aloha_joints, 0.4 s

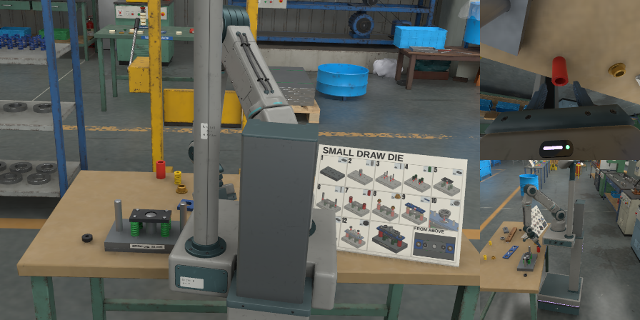R joints -38 42 7 135 -7 31 9, 223 166 79, -35 -31 -88, 67 -74 0, 52. Torso joints 614. Base. Camera -1068 -55 809, 92 13 -37, 15 -99 3
[-0.667, 0.728, 0.118, 2.363, -0.118, 0.545, 0.154, 0.48, 0.614, 0.000, 0.000, 0.000]

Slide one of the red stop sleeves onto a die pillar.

[-0.678, 0.807, 0.103, 2.336, -0.129, 0.490, 0.160, 0.48, 0.614, 0.000, 0.000, 0.000]
